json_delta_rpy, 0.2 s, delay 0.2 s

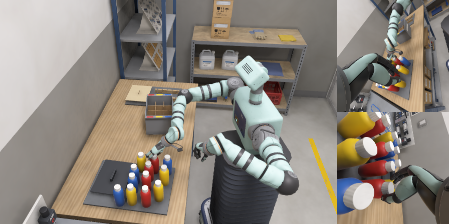R 570 44 141, 25 -35 -90, 89 46 7, 44, tips 13 11 105, 18 68 105, 3 68 106. L 363 282 341, 4 -4 -100, -50 86 -6, 12, tips 12 -27 105, 17 -52 105, 4 -51 106. Base. Camera 608 1200 1307, -9 -80 -60, -99 12 -1

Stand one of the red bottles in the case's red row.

{"right": {"grip": 0.46, "thumb": {"thumb_x": -0.1, "thumb_y": 5.1, "thumb_z": 0.0}, "index": {"index_x": 0.0, "index_y": -4.0, "index_z": 0.0}, "middle": {"middle_x": 0.0, "middle_y": -4.4, "middle_z": 0.0}}}
